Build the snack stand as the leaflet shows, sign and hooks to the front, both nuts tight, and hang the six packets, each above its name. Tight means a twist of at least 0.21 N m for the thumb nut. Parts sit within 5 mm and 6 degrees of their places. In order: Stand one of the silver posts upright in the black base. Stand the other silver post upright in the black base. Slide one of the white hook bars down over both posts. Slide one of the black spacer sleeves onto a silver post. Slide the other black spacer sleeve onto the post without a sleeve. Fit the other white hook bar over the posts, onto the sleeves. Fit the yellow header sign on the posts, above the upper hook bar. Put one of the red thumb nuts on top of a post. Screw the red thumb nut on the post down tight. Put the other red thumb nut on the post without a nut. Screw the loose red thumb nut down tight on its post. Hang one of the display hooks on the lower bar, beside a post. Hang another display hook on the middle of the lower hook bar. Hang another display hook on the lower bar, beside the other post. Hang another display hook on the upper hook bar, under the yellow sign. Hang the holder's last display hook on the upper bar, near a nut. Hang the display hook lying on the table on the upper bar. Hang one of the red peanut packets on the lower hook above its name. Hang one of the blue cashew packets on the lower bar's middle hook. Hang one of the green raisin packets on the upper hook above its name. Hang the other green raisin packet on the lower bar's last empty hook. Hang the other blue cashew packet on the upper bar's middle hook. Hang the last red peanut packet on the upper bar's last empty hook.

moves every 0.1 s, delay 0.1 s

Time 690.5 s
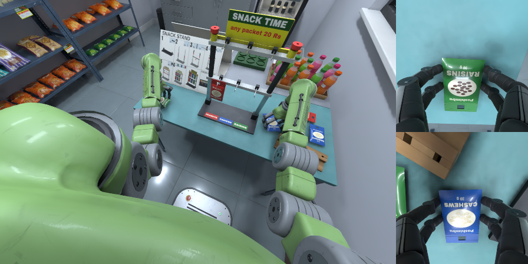C559 R608657350500600500400500504070t519455647i518541646m482541646r482455646e575602280 L446656400500600500458500409070t518545647i518459646m482458646r482544647e453604323

R499485497501500500500
R497479494503501500500
R495477490505502500500
R492479487508503499500
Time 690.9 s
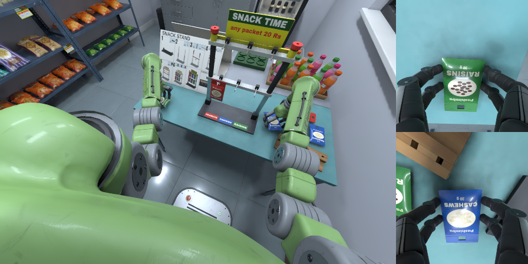C559 R607652349501600502400500505070t519455647i518541646m482541646r482455646e575602278 L446656400500600500458500409070t518545647i518459646m482458646r482544647e453604323

R490483484510503499500
R487486479512504499500
R486488476514505499500
R485490476516505499500
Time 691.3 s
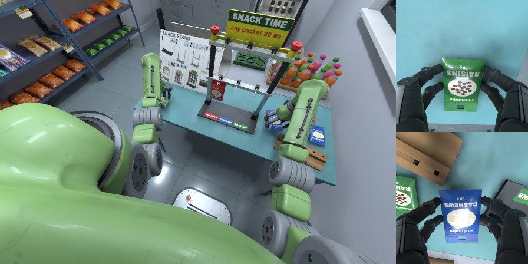C559 R603644343503599516401502510070t519455647i518541646m482541646r482455646e570608267 L446656400500600500458500409070t518545647i518459646m482458646r482544647e453604323

R484491477516505499500
R482491478516505499500
R480491480515505499500
R477492485515504499500
